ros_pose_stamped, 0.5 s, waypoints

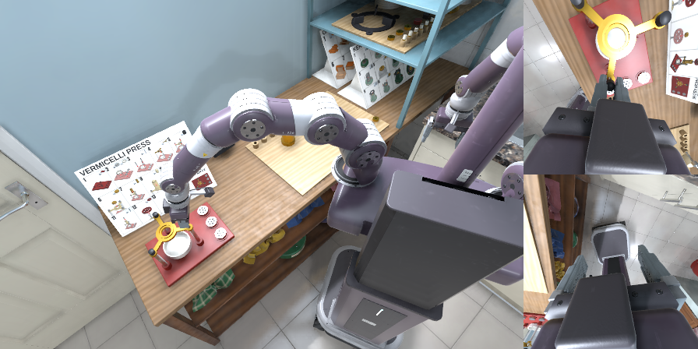R 369 -49 181, 0 0 -100, 0 -100 0, 94. L -238 640 186, -12 18 -98, 84 54 0, 17. Base. Camera -473 157 948, 51 34 -79, 42 -90 -12
right_pose: {position: {x: 0.3690, y: -0.0494, z: 0.1806}, orientation: {x: 1.000, y: 0.000, z: 0.000, w: 0.001}}
right_gripper: {position: 0.0940}
left_pose: {position: {x: -0.2380, y: 0.6401, z: 0.1858}, orientation: {x: -0.477, y: -0.872, z: -0.050, w: 0.096}}
left_gripper: {position: 0.0168}
base: {forward: 0.0000, left: 0.0000, turn_left: 0.000}

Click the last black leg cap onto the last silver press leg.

right_pose: {position: {x: 0.3690, y: -0.0494, z: 0.1806}, orientation: {x: 1.000, y: 0.000, z: -0.001, w: 0.001}}
left_pose: {position: {x: -0.2383, y: 0.6400, z: 0.1748}, orientation: {x: -0.477, y: -0.872, z: -0.050, w: 0.095}}
left_gripper: {position: 0.0079}
